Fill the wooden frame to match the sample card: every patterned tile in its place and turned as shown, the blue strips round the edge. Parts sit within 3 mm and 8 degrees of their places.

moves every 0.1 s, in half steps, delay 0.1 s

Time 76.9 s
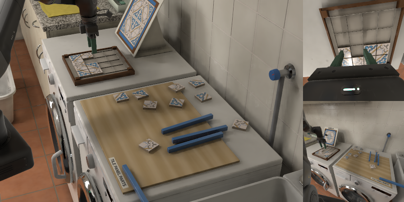C532 R439713697502600501533500406062e394611628

R584488427502512492500
R584494427502514492500
R585496425502512492500
R585498425503512490500
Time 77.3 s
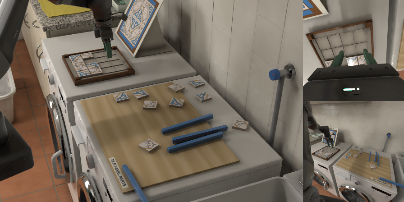C532 R458711681507600502525500403062e402605619

R585496425501514490500
R583498425501514490500
R583498425501514490500
R585496425500512492500
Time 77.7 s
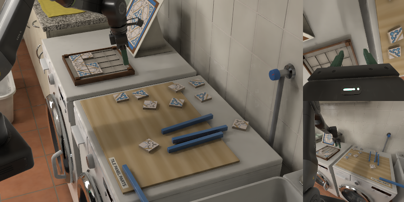C532 R477711665514599502515500401062e410603612

R584496427500512492500
R584498427501514490500
R583498425501514490500
R583498425499512489500
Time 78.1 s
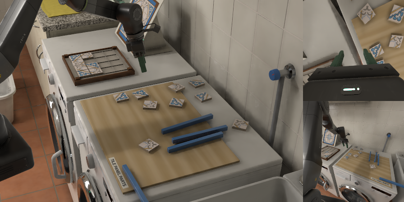C532 R496711649521598501504500400062e419603605

R583498425499512489500
R584498427500514492500
R583498427500514492500
R583498425499514489500
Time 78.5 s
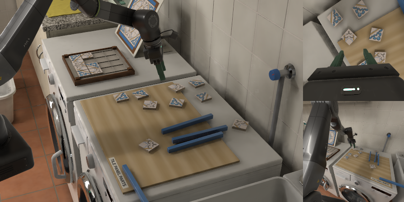C532 R515711632527596499494500400062e428605598

R583498425497512489500
R583498427498512491500
R583498427498514491500
R583496425499514489500
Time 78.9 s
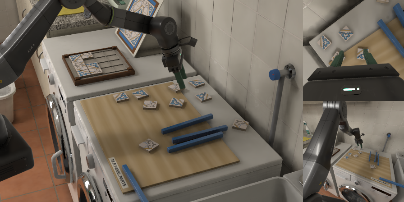C532 R534711616533594495485500401062e437610592

R583496425499512489500
R583496425497512491500
R583498427497514491500
R583500427497514491500
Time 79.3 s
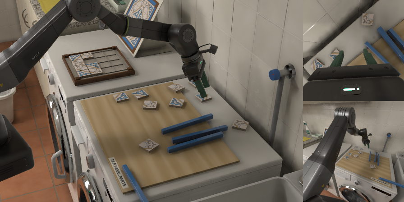C532 R553710600539592490475500403062e447618586

R581502426497514491500
R580508428497512491500
R577514431498512491500
R564524440498510491500
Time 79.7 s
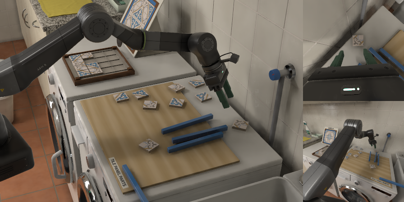C532 R572712583543589484465500406062e458633580

R547528454498508493500
R526524475497504495500
R509520490
R501510498499502498500
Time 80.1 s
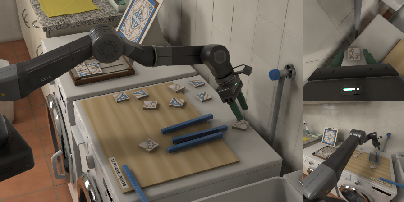C532 R582718575545587480461500408062e465649576

hold
hold
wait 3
R495496503
R493496502
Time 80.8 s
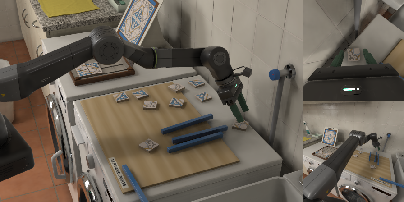C532 R582719575546587480460500408062e465650576

hold
hold
hold
R498510501
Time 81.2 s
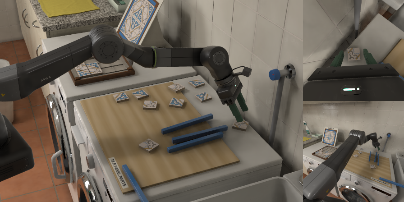C532 R581719575546587480460500408062e465649576

R498522501
R498530501
R498530499
R498526499
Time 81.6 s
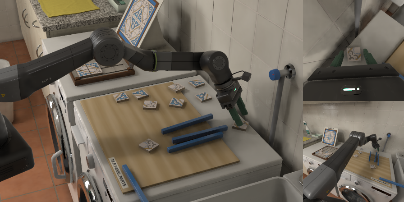C532 R581725575546587480460500408062e465652576

R498516499500500500478
R496508501
hold
hold
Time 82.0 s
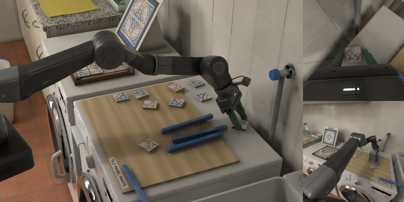C532 R581728575545587480460500409062e466655576

R498498499
hold
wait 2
R496498501500500500490
hold
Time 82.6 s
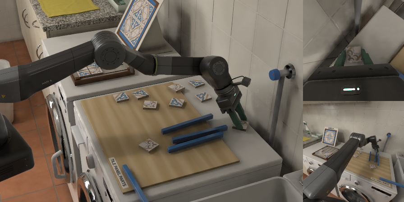C532 R582728575545587480460500408048e466655576

hold
R498484501
R495466503
R483442514501498498500
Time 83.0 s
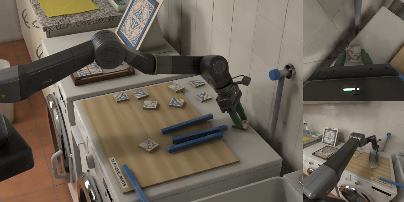C532 R582727575545587480460500408048e466654576

R466428530501496498500
R445434550500494500500
R430454565499494502500
R424470573500492500500
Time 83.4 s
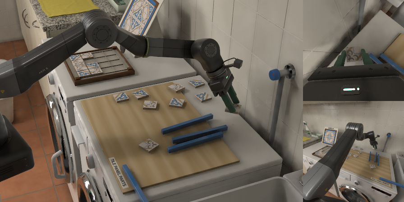C532 R573714583547587482463500407048e460637579

R421480575500488500500
R421488576500488500500
R421494576500488500500
R421498576499486502500
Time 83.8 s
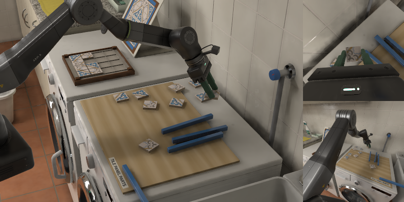C532 R556710600548586485471500404048e449621585

R421498576499486502500
R421498576502488501500
R421498576502488501500
R421498575500486500500
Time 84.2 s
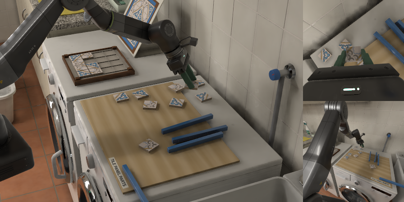C532 R539710617549587490481500402048e439612592

R421498575500486500500
R421498575500488500500
R421498576500488500500
R421498576499486502500
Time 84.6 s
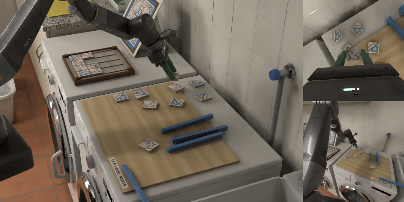C532 R521710634550586495491500400048e428606599

R421498575502486501500
R421498575502488501500
R421498575500486500500
R421498575500486500500
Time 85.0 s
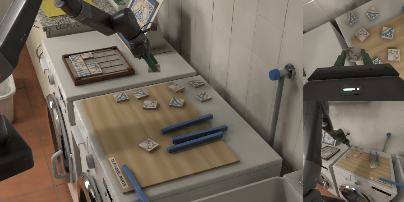C532 R504710651550586500501500400048e419603605

R421500575500488500500
R421498575500488500500
R421498575501486502500
R421498575501486502500
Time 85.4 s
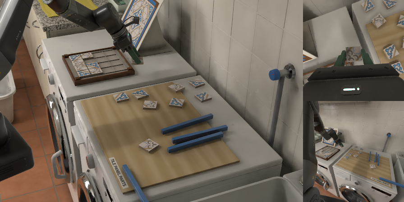C532 R486710668550586505511500401048e409602612

R421498575500486500500
R421498575500486500500
R421498575502488501500
R424502573502488501500
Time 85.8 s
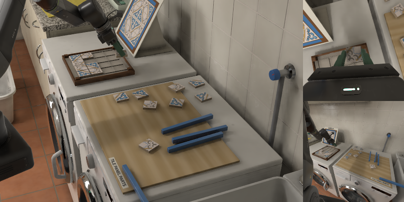C532 R469710685549587510521500402048e399603619

R424504573500486500500
R424506573500486500500
R425510569500488500500
R437518558500490500500
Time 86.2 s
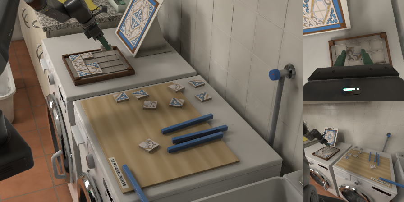C532 R451712702548587515531500405048e390607626

R451522546502492501500
R471522527
R487518509500496500500
R496508501
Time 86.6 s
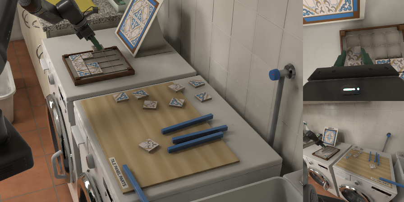C532 R442717711547587517535500406048e385613632

hold
hold
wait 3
R504498495
hold
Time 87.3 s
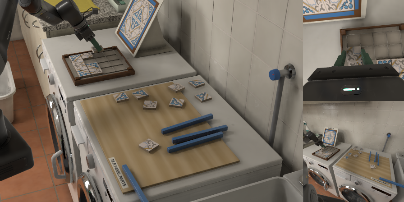C532 R442717711547587518536500407048e385613632

hold
hold
R499506498
R497514497
R497520497
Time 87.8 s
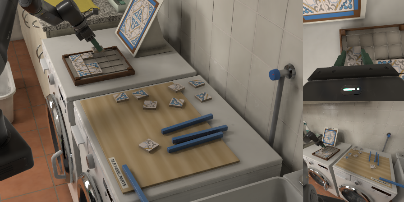C532 R442718711547587518536500407048e385614632

R499522496
R499518496
R501512498
hold
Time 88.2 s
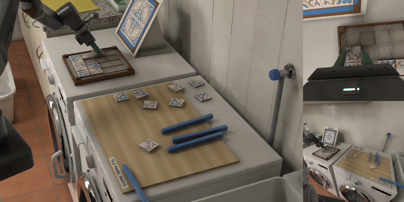C532 R442723711547587518536500407048e386616634

R499502498
hold
hold
R499500496500500500514
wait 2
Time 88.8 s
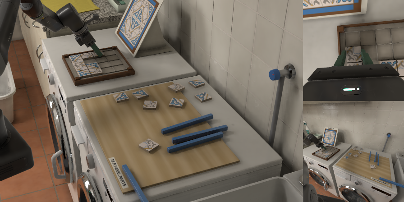C532 R442724711547587518536500407048e386617634

R501498498
hold
hold
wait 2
R499482498
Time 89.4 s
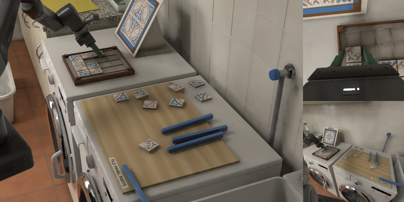C532 R442724711547587518536500407062e386617634

R502466494
R511452476501500502500
R525446453498500506500
R540454430497498510500
